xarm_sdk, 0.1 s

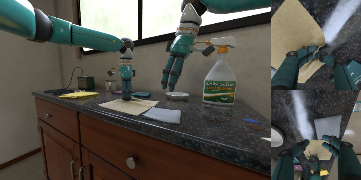R 527 142 910, 0 23 -97, -100 -1 0, 33, tips 0 -26 145, 12 25 147, -12 25 146. L 555 352 834, 1 1 -100, 75 66 2, 0, tips 0 4 141, 12 -6 143, -12 -7 143. Head 33 8. Camera 170 51 941, 83 54 -14, 55 -84 0
right.set_servo_cartesian([527.1, 142.2, 909.5, 179.8, 13.5, -89.7])
right.set_gripper_position(226)
right.move_thumb(0.0, -25.9, 145.4)
right.move_index(11.5, 24.6, 146.6)
right.move_middle(-11.5, 24.7, 146.3)
left.set_servo_cartesian([554.8, 352.1, 834.1, 179.1, 0.2, 131.6])
left.set_gripper_position(0)
left.move_thumb(0.0, 4.0, 140.6)
left.move_index(11.5, -5.6, 142.8)
left.move_middle(-11.5, -6.8, 143.4)
head.move(33.1, 7.9)

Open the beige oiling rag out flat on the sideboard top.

right.set_servo_cartesian([527.1, 142.2, 909.6, 179.8, 13.5, -89.7])
right.set_gripper_position(228)
right.move_thumb(0.0, -25.7, 145.1)
right.move_index(11.5, 24.5, 146.7)
right.move_middle(-11.5, 24.4, 146.2)
left.set_servo_cartesian([553.3, 351.1, 834.3, 179.1, 0.2, 131.5])
left.move_thumb(0.0, -11.4, 131.7)
left.move_index(11.5, 7.2, 136.8)
left.move_middle(-11.5, 8.2, 136.4)
